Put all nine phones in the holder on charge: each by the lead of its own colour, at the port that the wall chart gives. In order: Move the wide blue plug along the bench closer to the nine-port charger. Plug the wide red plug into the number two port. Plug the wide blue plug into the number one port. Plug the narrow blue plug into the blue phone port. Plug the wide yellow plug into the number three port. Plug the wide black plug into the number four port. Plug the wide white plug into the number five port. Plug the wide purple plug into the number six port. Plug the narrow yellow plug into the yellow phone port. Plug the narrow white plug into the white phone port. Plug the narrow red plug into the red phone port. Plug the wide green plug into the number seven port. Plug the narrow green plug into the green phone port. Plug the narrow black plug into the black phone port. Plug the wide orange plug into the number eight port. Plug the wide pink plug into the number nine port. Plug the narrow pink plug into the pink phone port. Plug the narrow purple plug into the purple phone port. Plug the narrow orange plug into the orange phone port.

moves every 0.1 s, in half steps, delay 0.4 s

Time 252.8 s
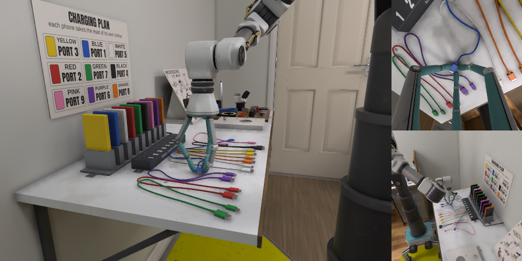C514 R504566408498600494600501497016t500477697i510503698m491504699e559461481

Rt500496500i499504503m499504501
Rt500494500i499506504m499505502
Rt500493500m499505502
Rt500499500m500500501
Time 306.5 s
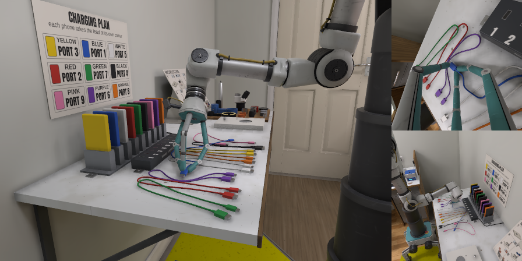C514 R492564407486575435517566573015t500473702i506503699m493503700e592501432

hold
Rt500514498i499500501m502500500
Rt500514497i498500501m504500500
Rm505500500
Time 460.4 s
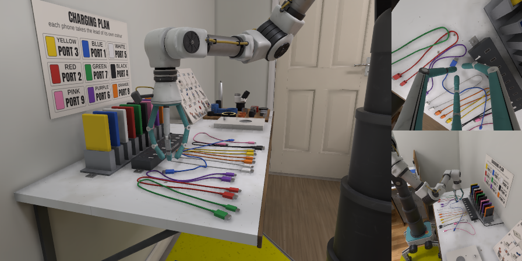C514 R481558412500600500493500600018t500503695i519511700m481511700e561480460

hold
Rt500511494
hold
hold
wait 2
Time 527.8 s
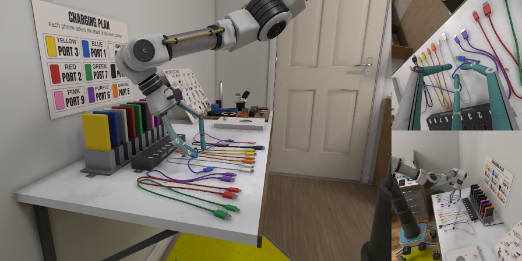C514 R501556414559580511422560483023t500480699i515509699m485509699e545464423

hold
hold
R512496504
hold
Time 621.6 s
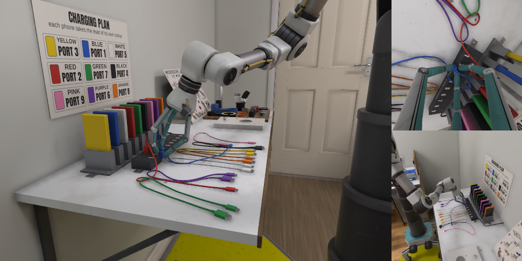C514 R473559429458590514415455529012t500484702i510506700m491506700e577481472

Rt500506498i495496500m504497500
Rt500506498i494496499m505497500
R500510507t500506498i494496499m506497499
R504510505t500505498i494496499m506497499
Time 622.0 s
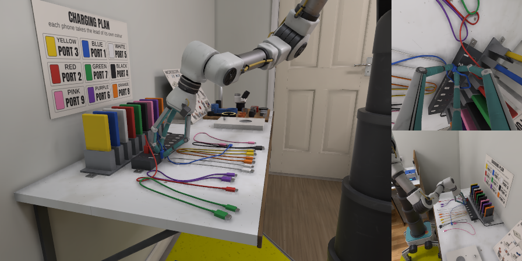C514 R472558430457589514416455529008t500481701i505503701m495503700e577481472

R505510504t500512496i489494495m510494495
R508510503t500513496i488493495m511494495
R508508503
R510506503i489493495
R510506503
R514504501
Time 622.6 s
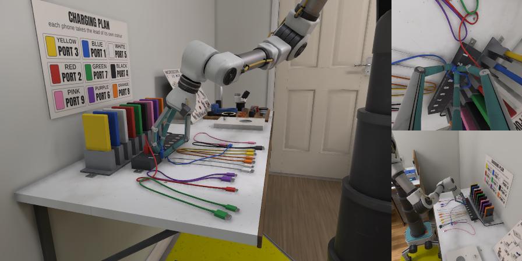C514 R472558429457589514416455529006t500482700i504503700m496502700e578481472

R516502499
R517502498
R516500499i488492495m511493495
R514498498t500509497i487492494m513493494
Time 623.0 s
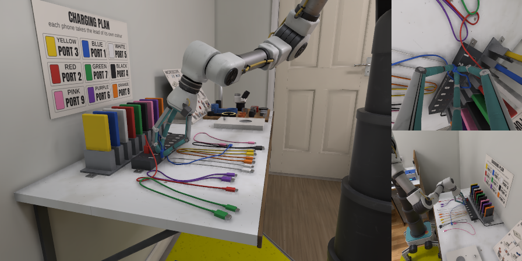C514 R473558430457589514416455529004t500484700i504503700m496503700e579481472

Rt500511496i485491493m514492493
Rt500512496i484491492m516491493
Rt500513496i483490492m517490492
Ri481489491m518490492
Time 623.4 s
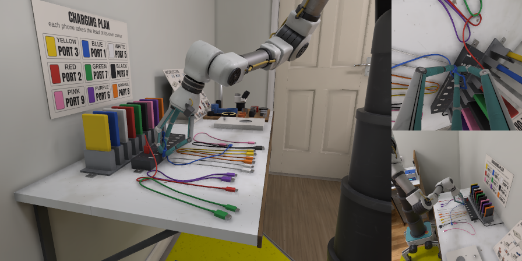C514 R475558429457589515416455529003t500485699i504502700m496502700e580481472

Rt500515495i480488490m519489491
R503498500500502500500t500516494i479488489m521488489
R503484500497516500500t500517494i478487488m522487489e488500493
R504468498494532501500t500518494i476486488m523487488
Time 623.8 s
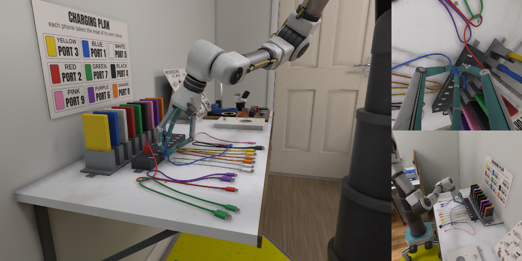C514 R476558429457589515416455529002t500486699i504502700m496502700e580481473

R504454498493544500500t500519493i475485487m525486487
R505452496491548498500i474485486m526485486
R502452497490548500500t500521492i473484485m527484485
R500456497492548501500i471483484m528484485
R492464497492548501500t500523491i470483483m529483483
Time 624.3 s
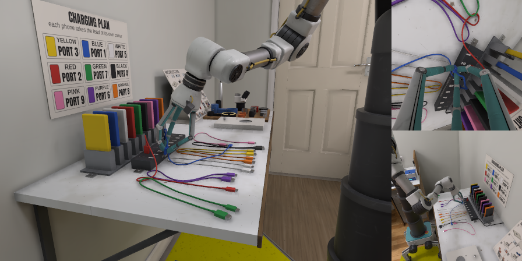C514 R476555429459589517419455539002t500487699i504502700m496502700e579482471

R486472495493548500500i469482482m531482483e460514453
R480480493493548500500t500524490i468481481m532482481
R475484494493548500500t500525489i467480480m533481480
R473486492492548501500t500526489i465480479m534480479
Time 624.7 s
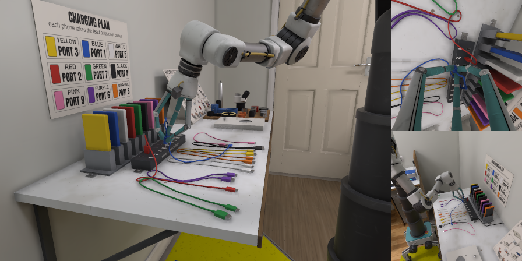C514 R476546429465591523434458562001t500487699i503502700m496502699e576485464

R470488493492548501500t500527489i464479478m535479479
R470488493492546501500t500528489i463478477m536479478
R470488493493546500500t500529488i462477476m538478477
R472488494493546500500t500530487i461477475m539477475e450494447
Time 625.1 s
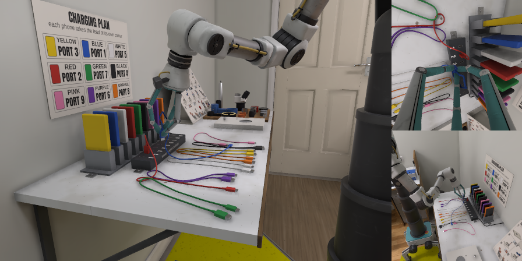C514 R472543428473592528458463582001t500488698i503503700m497502699e569487455

R472488494493548502500i460476473m540477474e450492447
R472488494493548502500t500531486i459476473m541476473e450488450
R472490494492548501500t500532485i458475471m542475472
R472492494492548501500t500533485i457474470m543475471
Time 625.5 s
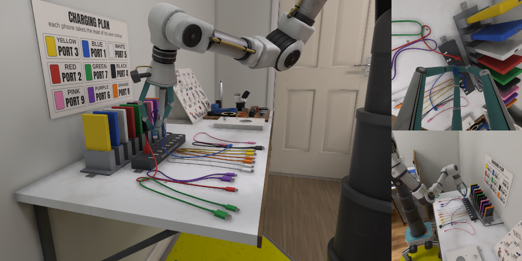C514 R468541426481594530479467592001t500488698i503503700m497502699e562488445

R472498494492546501500t500534484i456474469m544474470
R476514492494538501500t500535484i455473468m545473469
R482532491496526502500t500536483i454472467m546473468
R492546491497514500500t500537482i453472465m547472466
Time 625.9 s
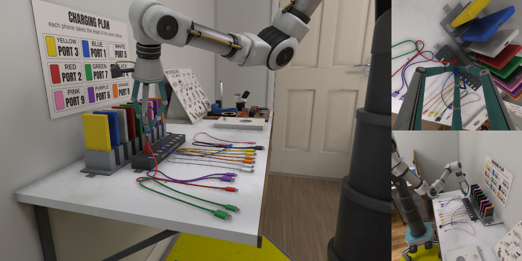C514 R463539425490595529510472595001t500488698i503503700m497502699e555486437

R500552493499506502500i452472465
R507550498
R511544498
R509530502
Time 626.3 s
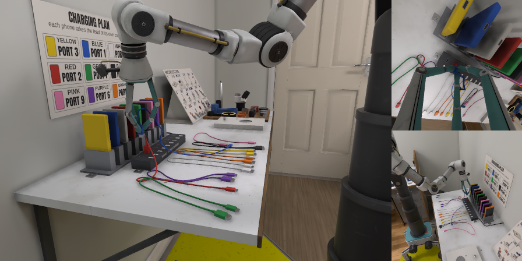C514 R459543423495596528528474593000t500488698i503503700m497503699e550485430

hold
hold
R504502501
hold
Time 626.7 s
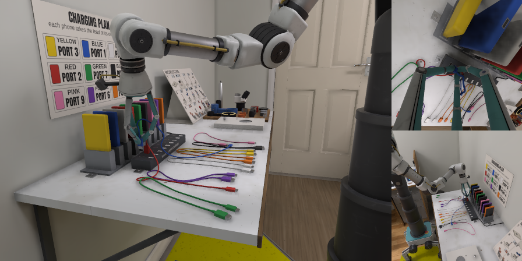C514 R460550423495596528529474592000t500489697i503503700m497503699e552486429

hold
R502504501498498499500
R501508498500496497500
R500512497501496496500
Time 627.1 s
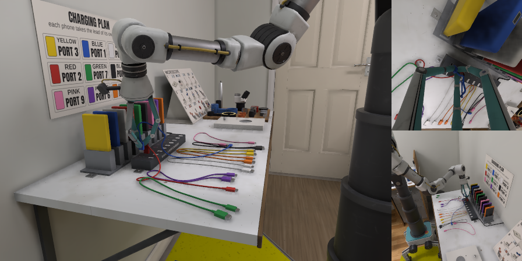C514 R460551423495596528528475592000t500489697i503503700m497503699e552487429

R501512496502496494500
R500508497
R501504498
Re489492504
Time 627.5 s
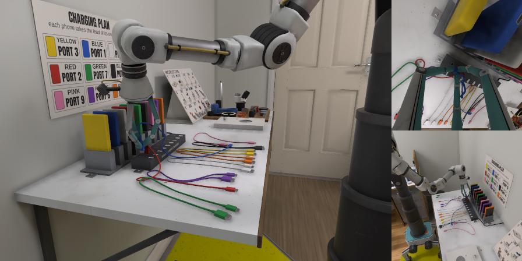C514 R460552422496596528526474593000t500489697i503503700m497503699e551486429

hold
hold
hold
R502504501
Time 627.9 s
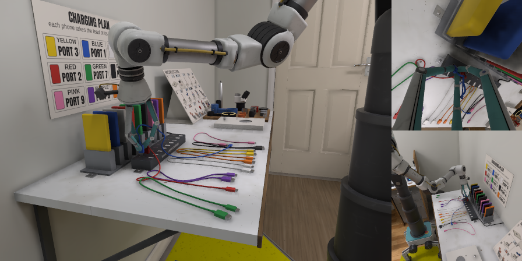C514 R460553422498596529525473593000t500489697i503503700m497503699e550485428

R502508501
R502512501
R502512501
hold
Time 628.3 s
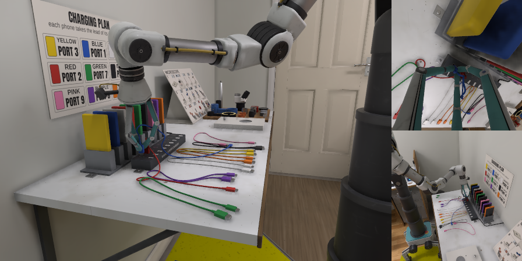C514 R460553422497596528525473593000t500489697i503503700m497503699e550485429

hold
hold
R503510502
R503514502
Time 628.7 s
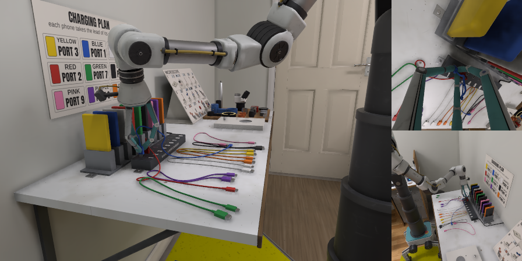C514 R459554422497596528525473593000t500489697i503503700m497503699e550485429

hold
R504512501
hold
hold
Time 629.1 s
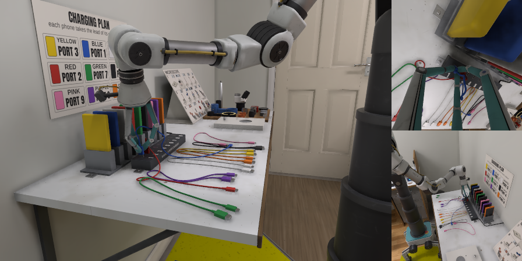C514 R459555422497596528525473593000t500489697i503503700m497503699e550485429

R506512502
R507514500
R507516500
R507516500
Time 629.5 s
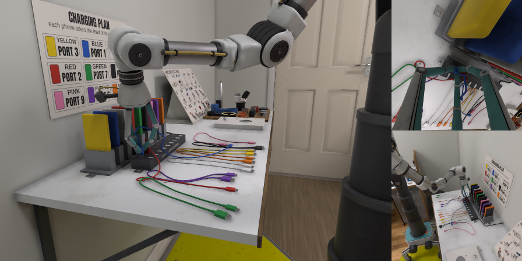C514 R459555422497596529525473593000t500490697i503504700m497503699e550485428

R506516502
hold
hold
hold
R507516500
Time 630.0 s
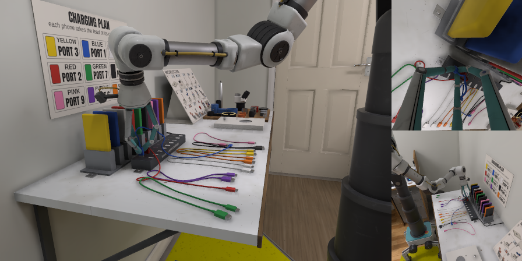C514 R459555422497596529525473593000t500490697i503504700m497504699e550485428

R507518500
R507520500
hold
Ri452470465
Rt500534484
hold
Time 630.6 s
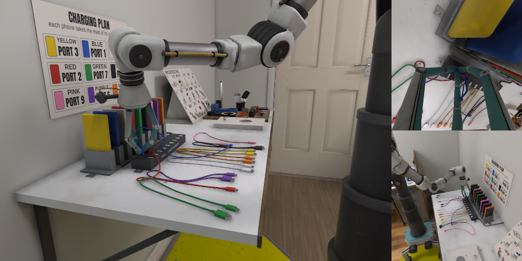C514 R459556422497596529525473593000t500491696i503504700m497504699e550485428

hold
R507520500
hold
hold
R506516502
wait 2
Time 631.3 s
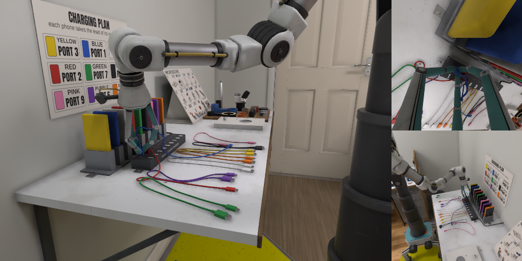C514 R459556422497596529525473593000t500491696i503505700m497504699e550485428

hold
R506512502
R504508501
R503506502
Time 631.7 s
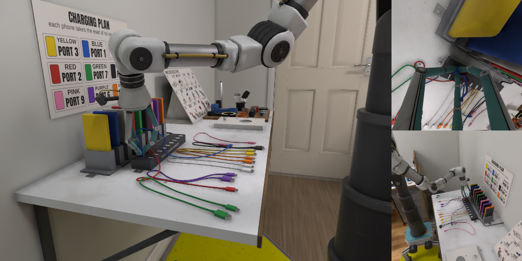C514 R459557422497596529525473593000t500491696i503505700m497504699e550485428

R503502502
R502498501
R502496501
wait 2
R502500501
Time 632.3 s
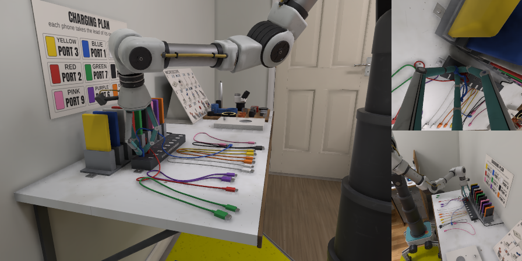C514 R460556422498596529525473593000t500490696i503504700m497504699e550485428

R500504500
R498508499
R498510499
R503512500
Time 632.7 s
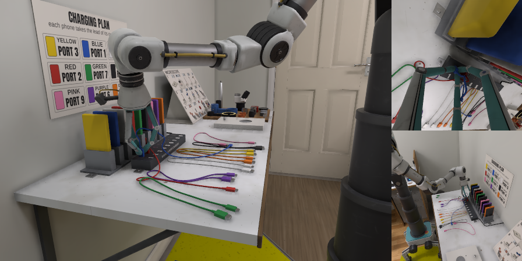C514 R459556422498596528525473593000t500490696i503504700m497504699e550485428

R504514501
R503516502
R503518502
hold
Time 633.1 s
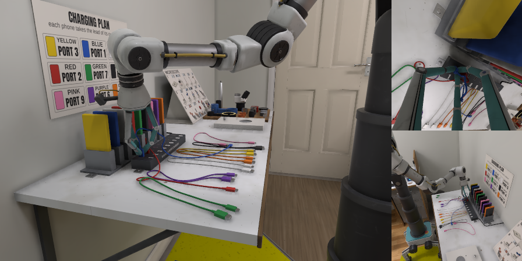C514 R459557422497596529525473593000t500491696i503505700m497504699e549485428

hold
R503512502
R503508502
R503506502
